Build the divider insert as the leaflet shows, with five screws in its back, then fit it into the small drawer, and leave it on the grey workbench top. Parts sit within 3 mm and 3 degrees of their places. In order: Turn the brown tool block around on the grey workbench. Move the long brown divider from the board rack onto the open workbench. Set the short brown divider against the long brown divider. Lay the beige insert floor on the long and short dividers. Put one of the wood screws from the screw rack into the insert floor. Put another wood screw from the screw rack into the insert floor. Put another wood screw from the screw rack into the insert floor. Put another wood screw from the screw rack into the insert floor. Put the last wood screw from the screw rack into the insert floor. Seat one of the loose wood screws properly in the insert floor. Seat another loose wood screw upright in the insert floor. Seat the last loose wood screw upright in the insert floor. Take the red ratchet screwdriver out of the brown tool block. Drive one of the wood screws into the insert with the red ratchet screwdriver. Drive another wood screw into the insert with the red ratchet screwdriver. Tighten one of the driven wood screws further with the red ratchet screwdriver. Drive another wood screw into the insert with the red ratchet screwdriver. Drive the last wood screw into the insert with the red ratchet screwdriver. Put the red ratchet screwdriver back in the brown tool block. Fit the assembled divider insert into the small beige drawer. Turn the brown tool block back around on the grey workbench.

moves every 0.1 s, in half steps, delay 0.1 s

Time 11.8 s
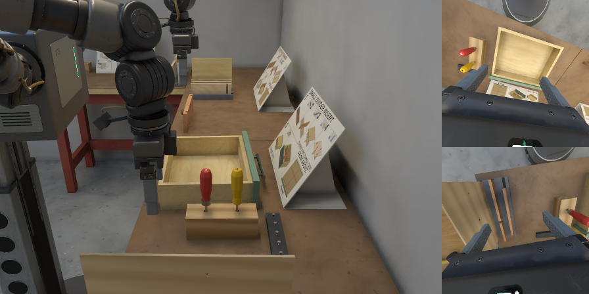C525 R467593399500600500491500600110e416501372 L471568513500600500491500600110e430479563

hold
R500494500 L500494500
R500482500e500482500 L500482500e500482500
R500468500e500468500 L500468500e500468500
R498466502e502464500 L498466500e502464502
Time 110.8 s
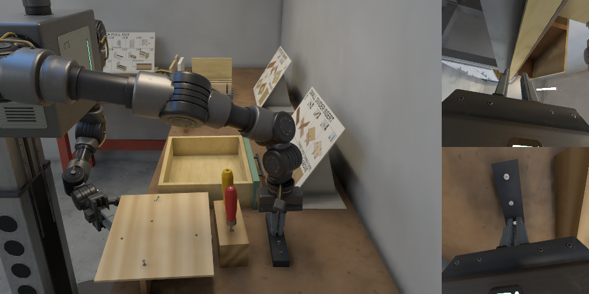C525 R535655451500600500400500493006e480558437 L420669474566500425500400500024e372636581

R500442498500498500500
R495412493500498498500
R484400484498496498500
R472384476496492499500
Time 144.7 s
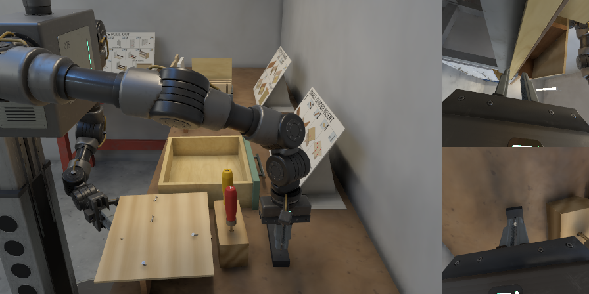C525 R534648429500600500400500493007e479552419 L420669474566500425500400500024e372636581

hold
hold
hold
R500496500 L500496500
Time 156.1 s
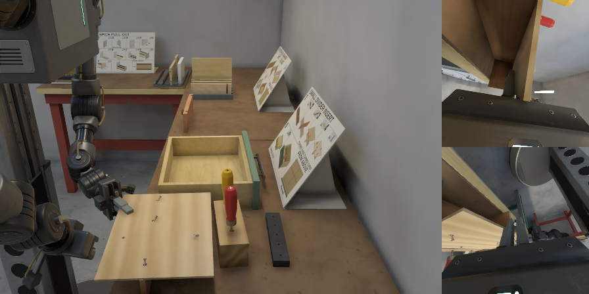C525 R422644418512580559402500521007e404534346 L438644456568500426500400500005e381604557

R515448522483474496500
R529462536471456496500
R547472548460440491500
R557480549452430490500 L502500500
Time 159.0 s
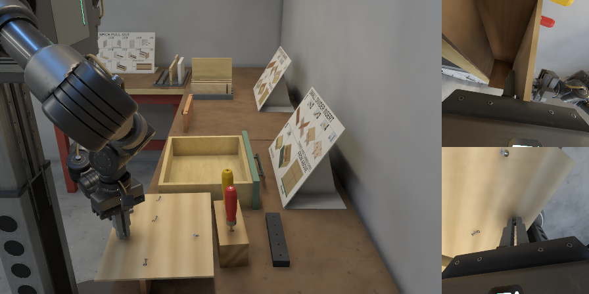C525 R439641430500600500428500431007e452542377 L438644456568500427500400500005e381604556

R498508502500546500500e501506504
R498508500500588500500e498506500
R498508498500614500500
R498508498500620500500
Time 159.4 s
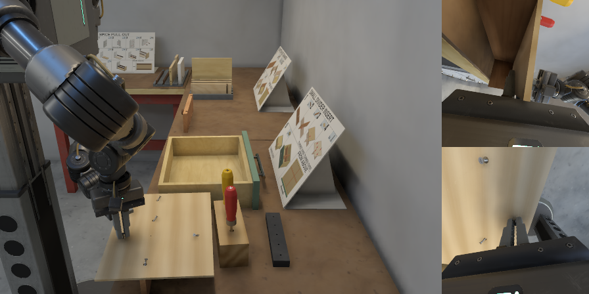C525 R439641430500600500407500463007e453542377 L438644456568500427500400500005e381604556

R496508499500622500500
R496506501500614500517e494510499
R498506500500576500500
R500506502500534500500
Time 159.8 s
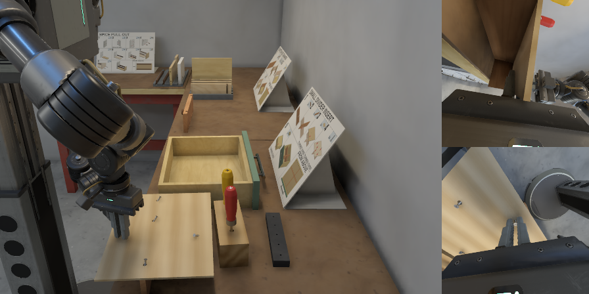C525 R439642430500600500408501539017e451544376 L438644456568500427500400500005e381604556

hold
R498496500
R500482498
R499466496
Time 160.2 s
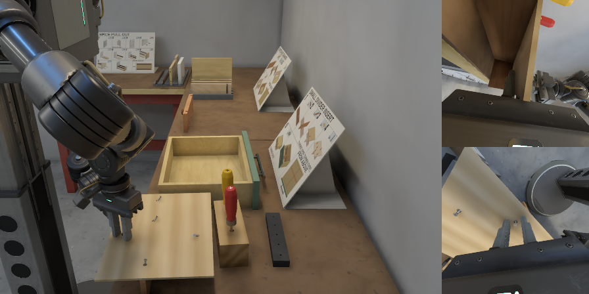C525 R438642430500600500411501545024e451544376 L438644456568500426500400500005e381604556

R502466498
R500478500
R500490502
hold
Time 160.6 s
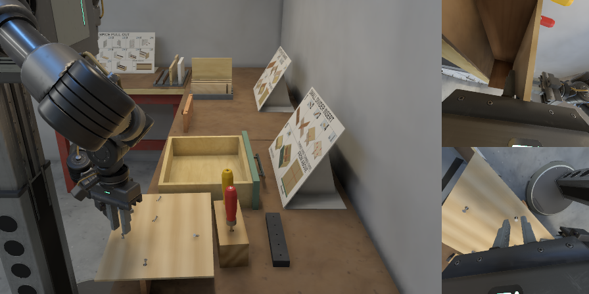C525 R439636430500600500411501545024e452541375 L438644455568500426500400500005e382604556

hold
hold
R510498486500462502503
R522494473500422502500
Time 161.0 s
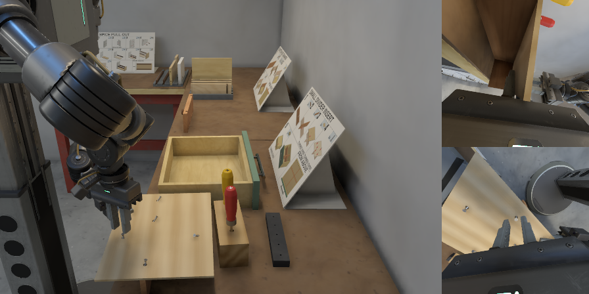C525 R439636430500600500410500544024e452540376 L438644455568500427500400500005e381604556

R541494450502400500500e469462454
R553498432502398500497
R562506423500396500500
R563512427500396500500
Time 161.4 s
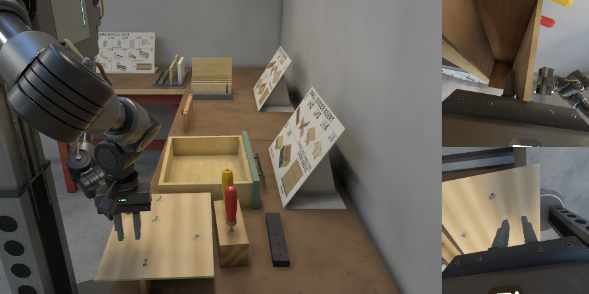C525 R447636419500600500402500479027e447534368 L438644455568500426500400500005e382604556

R550516441500398500500e481480478
R536514457502404500500e490484489
R519510477500436498500
R505504491500472498500
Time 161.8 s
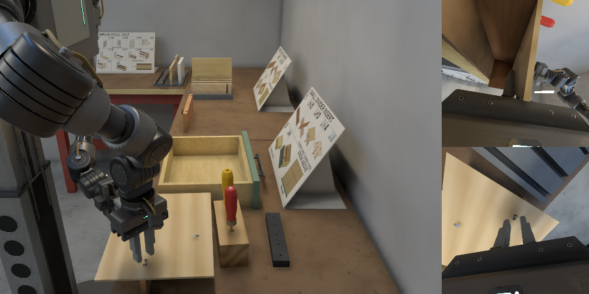C525 R457639408499600500436500423022e442530363 L438644455568500427500400500005e381604556

hold
hold
hold
hold
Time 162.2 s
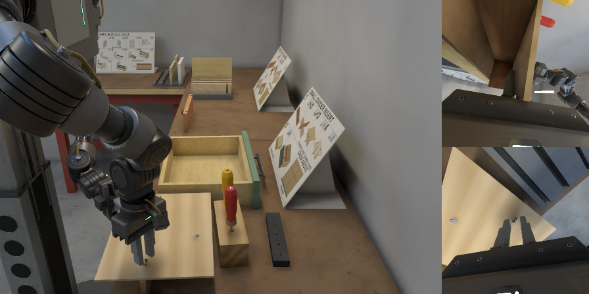C525 R457639408500600500441500419022e442530362 L438644455568500427500400500005e382604556

R498504502
R497510505
R497514505
R499516504
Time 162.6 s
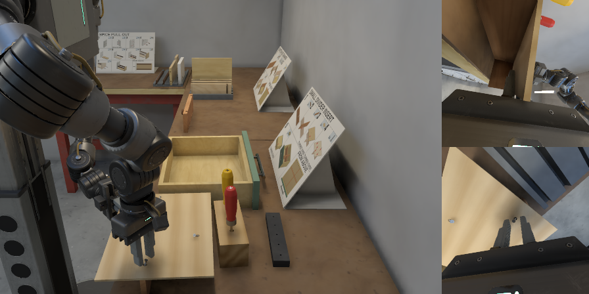C525 R456640408500600500441500419022e442530363 L438644455568500427500400500005e381604556

hold
hold
R498500500
R498500500500500500478
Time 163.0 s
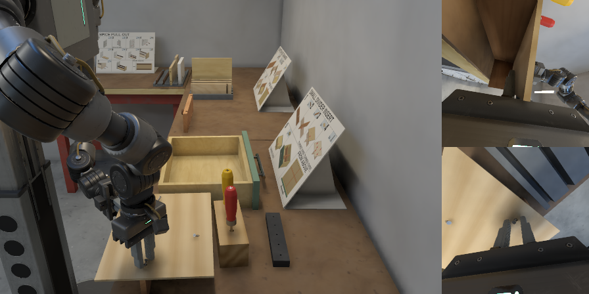C525 R456642408500600500441500419022e442532363 L438644455568500427500400500005e381604556

hold
hold
hold
hold
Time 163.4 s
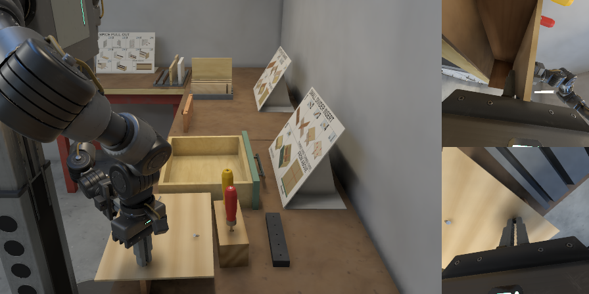C525 R456642408500600500441500419007e442532363 L438644455568500427500400500005e381604556

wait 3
R498502500
R498504502500508500500
R498504502500546500500
R501504504500588500500
R501504504500614500500e494510497
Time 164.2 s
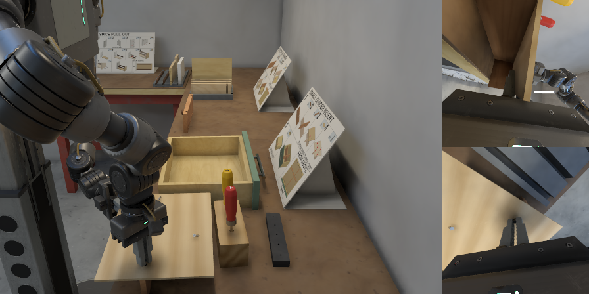C525 R456642408500600500427500432007e442532363 L438644455568500426500400500005e382604556

R501504504500622500500
R501504504502620500500
R500504502502614500517
R500504502502576502500e496506499
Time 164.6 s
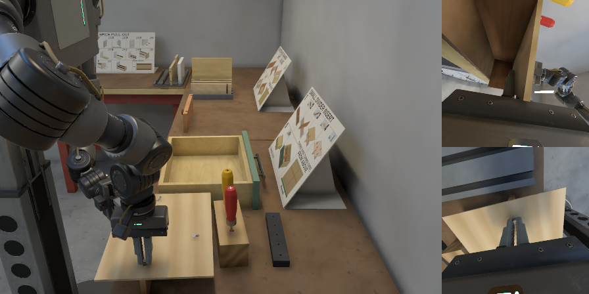C525 R457642409500600500400500506007e440534363 L438644456568500426500400500005e381604556

R498504500500534502500
R500504500
hold
hold
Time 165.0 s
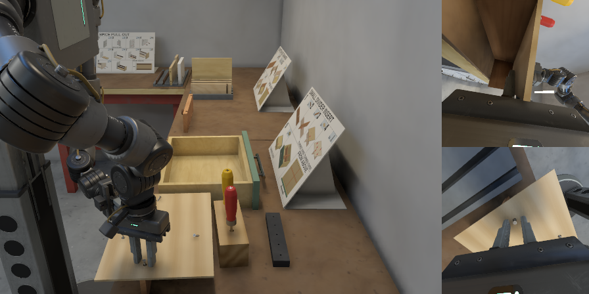C525 R456643409500600500404500529024e440535363 L438644455568500426500400500005e381604556

R500496500
R500482500
R498468500
R498468502
R498478502
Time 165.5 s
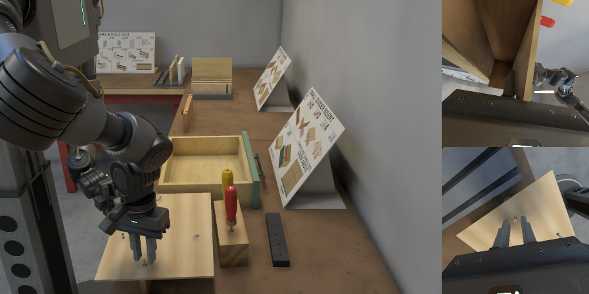C525 R456639409500600500404500529024e440533361 L438644455568500426500400500005e382604556

R498490502
hold
hold
hold
R501494510500460500492
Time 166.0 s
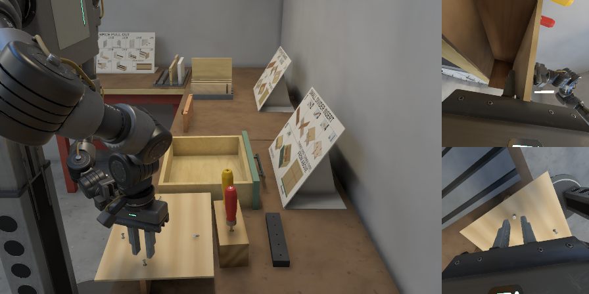C525 R456637409500600500404500529024e440532361 L438644455568500426500400500005e382604556

R503490522502418498500
R504490540502396498500e531494522
R501496554500394500500e548500538
R501498568498394500500e560506552
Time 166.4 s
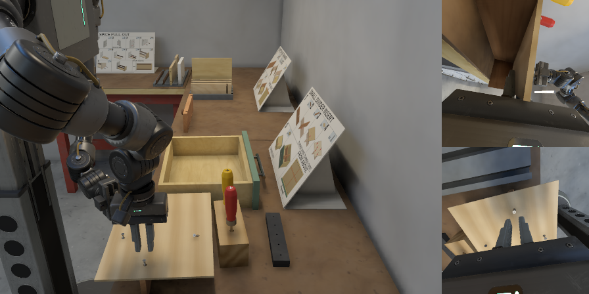C525 R456635413500600501401500486016e442532363 L438644455568500427500400500005e381604556

R499500579500394500500e561510560
R499500583500396500500
R500502587500394500500
R502502585500396500500
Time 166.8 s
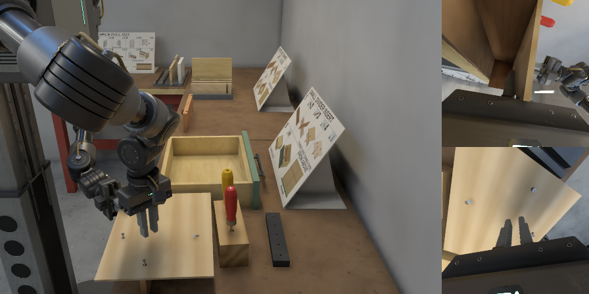C525 R456635428500600500436500423016e454533375 L438644455568500426500400500005e382604556

R503504580500394500500
R502508570500394500500e545508575
R500512561500394500500e538506569
R498518545500396500500e526508555
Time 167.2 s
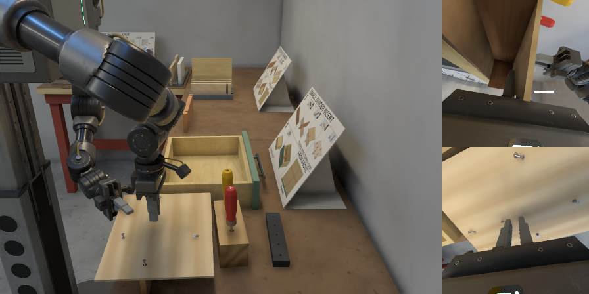C525 R457636443500600500503500400016e465536391 L438644455568500426500400500005e382604556

R498520531502402498500e515508538
R498514516502436500500e507504521
R499506506500472500500
R498500500500494500500
